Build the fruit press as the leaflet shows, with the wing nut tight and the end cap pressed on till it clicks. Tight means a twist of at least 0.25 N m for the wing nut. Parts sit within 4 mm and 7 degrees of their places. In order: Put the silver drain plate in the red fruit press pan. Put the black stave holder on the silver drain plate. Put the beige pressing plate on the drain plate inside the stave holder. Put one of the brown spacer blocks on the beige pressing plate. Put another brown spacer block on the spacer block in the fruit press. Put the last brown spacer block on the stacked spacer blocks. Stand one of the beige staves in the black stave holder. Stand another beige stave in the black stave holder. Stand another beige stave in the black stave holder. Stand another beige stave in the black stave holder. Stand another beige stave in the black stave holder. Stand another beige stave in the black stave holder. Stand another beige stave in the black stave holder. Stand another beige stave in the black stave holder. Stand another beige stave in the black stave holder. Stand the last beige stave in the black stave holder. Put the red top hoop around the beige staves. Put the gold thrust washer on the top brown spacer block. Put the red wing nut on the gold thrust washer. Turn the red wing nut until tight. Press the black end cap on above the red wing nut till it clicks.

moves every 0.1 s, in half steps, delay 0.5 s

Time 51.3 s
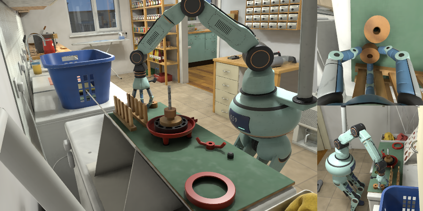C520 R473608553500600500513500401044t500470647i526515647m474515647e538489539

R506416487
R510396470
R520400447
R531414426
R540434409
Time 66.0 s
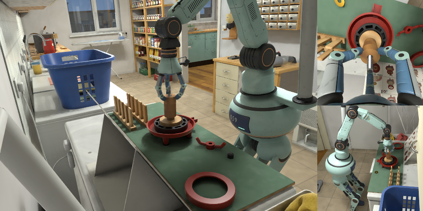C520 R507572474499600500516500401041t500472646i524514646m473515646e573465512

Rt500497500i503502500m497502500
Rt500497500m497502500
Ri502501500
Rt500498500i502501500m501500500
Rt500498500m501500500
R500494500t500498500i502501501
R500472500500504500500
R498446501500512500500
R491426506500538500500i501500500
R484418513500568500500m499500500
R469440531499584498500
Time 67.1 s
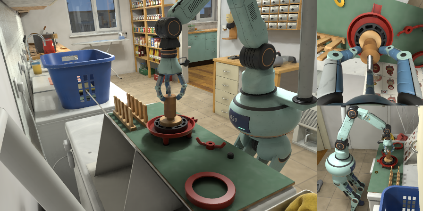C520 R507572474499600500516500401050t500467646i528516646m471517646e573465512

R458476547499588498500
R451506551501592497500
R453524549502592499500
R456536547500592500500
R459538548500590500500
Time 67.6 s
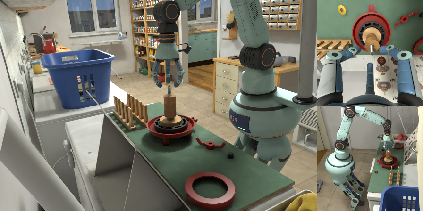C520 R505556475498600500486500401052t500466646i529517647m471517646e577462515

R459540548501590502500
R456546547501592502500
R460552539500590500500
R467558532500588500500
R477566524501574502500
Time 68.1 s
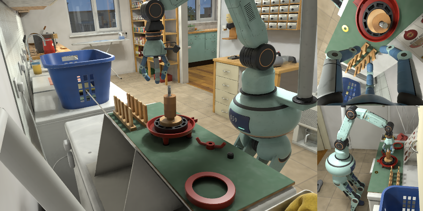C520 R493558488500600500416500446052t500466646i530517647m470517646e570465516

R488570518501558502500
R495560510501534502500
R500542504501514502500
R501524502
hold
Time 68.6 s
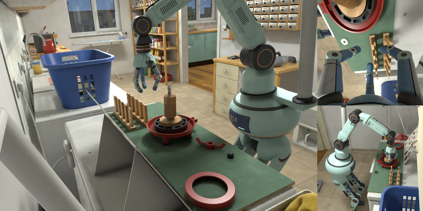C520 R482571500501600500404501528052t500466646i530517647m470517646e559471517

hold
hold
hold
R497514499
R497526499497498499500
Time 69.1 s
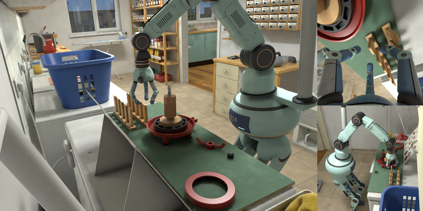C520 R481585502500600500416500555052t500466646i530517647m470517646e553476517

R497528499
R500522500500500500500
R500514500
R500504500
hold
hold
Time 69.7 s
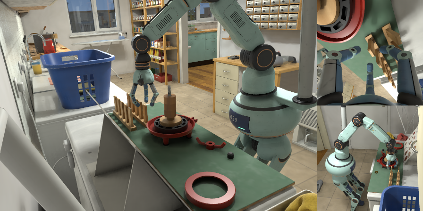C520 R480588502500600500416500554052t500466646i530517647m470517646e551477517

Rt500505500i496498500m504498500
hold
Rt500505500i496498500m504498500
Rt500505500i496497500m504498500
Rt500505500i496497500m504498500
Rt500505500i496498500m504498500
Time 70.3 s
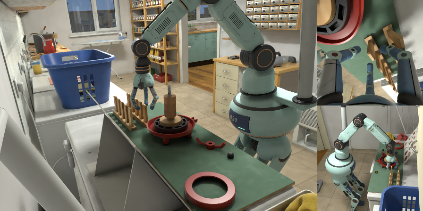C520 R480591502500600500416500554052t500466646i530517647m470517646e550478517

Rt500505500i496498500m504498500
Rt500505500i496498500m504498500
Rt500505500i496498500m504498500
Rt500505500i496498500m504498500
Rt500505500i496498500m504498500
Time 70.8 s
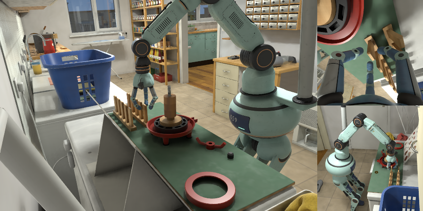C520 R480591502500600500416500554038t500474646i524514647m476514646e550478517

Rt500505500i496497500m504497500
Rt500505500i496497500m504497500
Rt500505500i496497500m504497500
Rt500505500i495497500m504498500
Rt500499500i500500499m504498500
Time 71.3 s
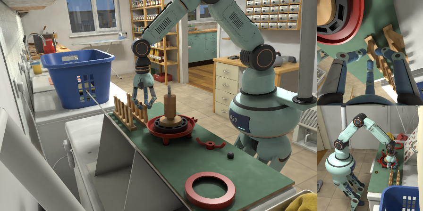C520 R480591502500600500416500554025t500482646i518511647m481511646e550478517

R500496500t500501500i498499499m501500500
R500470500t500510495i486492493m511494494
R503438492500498500500t500520489i475486484m521488485
R514418464500490500500t500524484i469481475m527485478
R527414431500482500500t500521486i470479475m522491484
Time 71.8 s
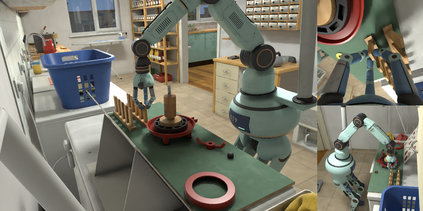C520 R480591502500600500416500554013t500488647i514508648m486507647e550478517

R539430403500476500500t500520487i472478476m523490483
R544452388500474500500i474477477m523491483
R547460378499474498500
R546468383499474498500i474477478
R535500415499482498500
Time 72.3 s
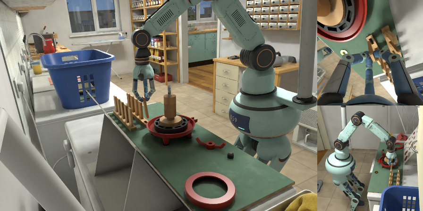C520 R481580499500600500414500551004t500493645i511510646m493501643e555474516

R521534451499492498500
R512548480
R507542497
R503526503498500501500
R501510502
